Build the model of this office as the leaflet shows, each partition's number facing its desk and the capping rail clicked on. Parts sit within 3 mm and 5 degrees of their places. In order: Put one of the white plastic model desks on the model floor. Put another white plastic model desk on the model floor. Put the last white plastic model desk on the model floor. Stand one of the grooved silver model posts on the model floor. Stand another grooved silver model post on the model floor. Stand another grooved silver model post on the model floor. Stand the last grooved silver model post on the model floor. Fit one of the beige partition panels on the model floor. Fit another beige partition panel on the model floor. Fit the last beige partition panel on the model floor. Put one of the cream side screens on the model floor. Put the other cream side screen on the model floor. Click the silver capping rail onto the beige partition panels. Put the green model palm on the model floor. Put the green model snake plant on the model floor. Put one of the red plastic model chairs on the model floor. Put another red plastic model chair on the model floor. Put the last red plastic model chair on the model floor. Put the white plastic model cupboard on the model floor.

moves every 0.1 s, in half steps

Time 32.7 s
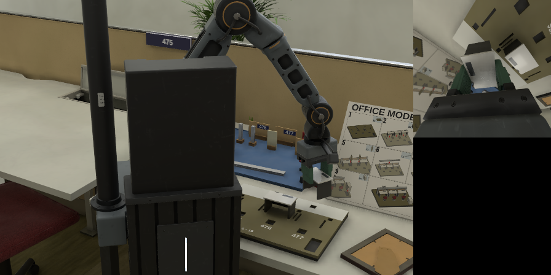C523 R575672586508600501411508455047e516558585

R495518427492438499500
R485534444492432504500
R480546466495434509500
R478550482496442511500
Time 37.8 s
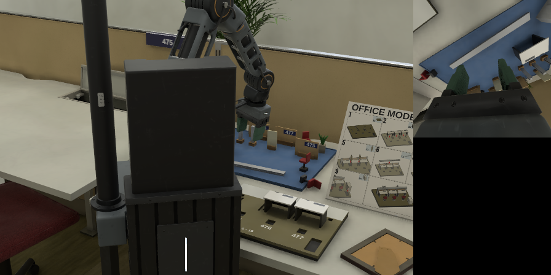C523 R531669661489599511435484575060e500557612

R459504598497558514500
R457506597496558513500
R454508594495560515500
R451516589494562517500
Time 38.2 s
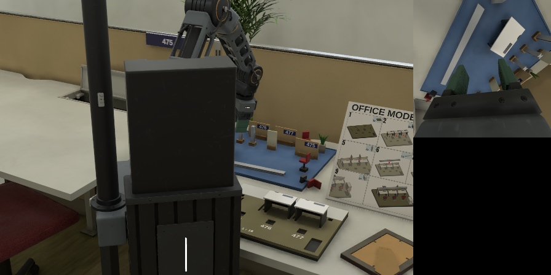C523 R522670682484598513474483595060e499562622

R455524584492564518500
R458536570487566519500
R462546544481568519500
R472548520482558517500
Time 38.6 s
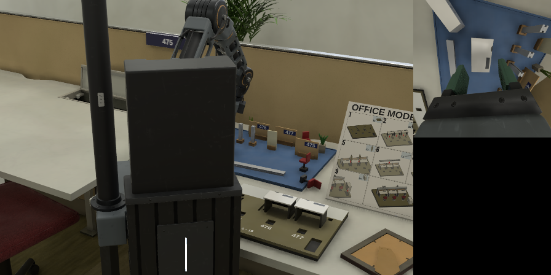C523 R513677695478597512522493597060e499570633

R485540506488536511500
R496526501494516504500
R498512499
hold
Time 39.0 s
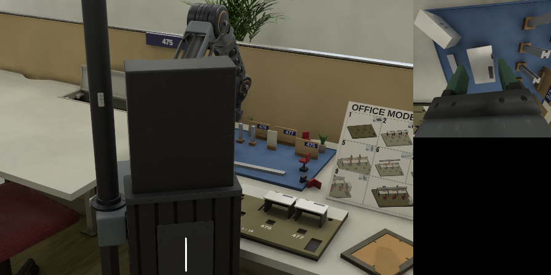C523 R511683696475596510539500592060e499574636

hold
R500506500500502500500
R500512500
R501518498
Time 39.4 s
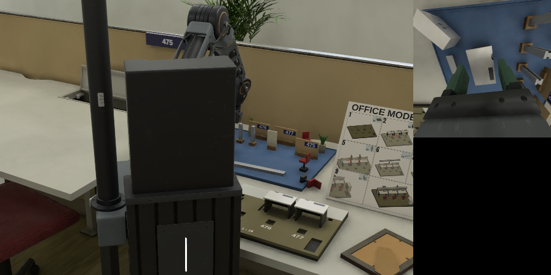C523 R511684696475596510540500592060e500575637

R501520498
R501520498
R500520500
R500516500
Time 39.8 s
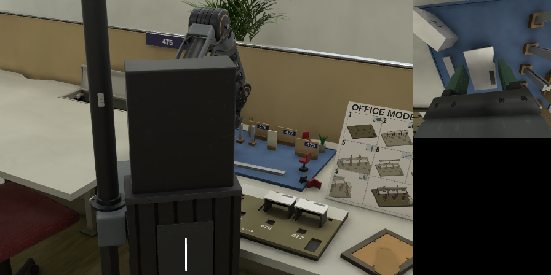C523 R511689696475596510540500592060e501577639

R500510500
R500504500
R500502500
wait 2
R500500500500500500460
R500500500500500500460
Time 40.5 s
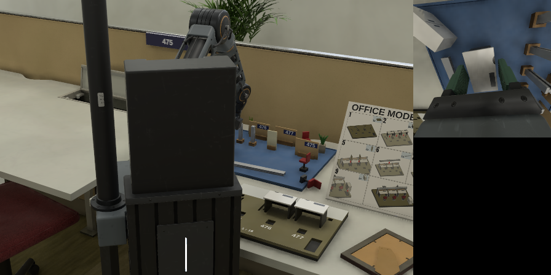C523 R511690696475596511540500592060e501578639

R500500500500500500460
hold
R500500500500500500460
R500500500500500500460
